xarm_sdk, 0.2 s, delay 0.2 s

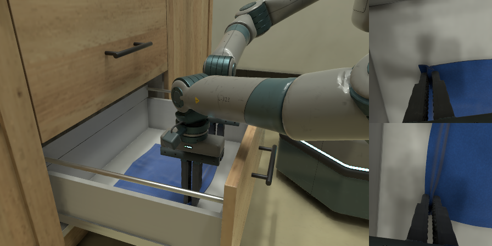R 446 253 119, 0 1 -100, 100 1 0, 7. L 449 454 119, 0 0 -100, 100 0 0, 8. Camera 279 958 558, 32 -85 -42, -94 -35 0
right.set_servo_cartesian([445.5, 253.1, 119.0, -180.0, -0.4, 90.3])
right.set_gripper_position(49)
left.set_servo_cartesian([449.0, 454.0, 119.3, 179.8, -0.2, 89.9])
left.set_gripper_position(52)

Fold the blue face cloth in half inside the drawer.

right.set_servo_cartesian([446.0, 252.2, 120.4, -179.9, -0.3, 90.2])
right.set_gripper_position(42)
left.set_servo_cartesian([450.4, 454.1, 121.9, 180.0, -0.1, 89.9])
left.set_gripper_position(44)
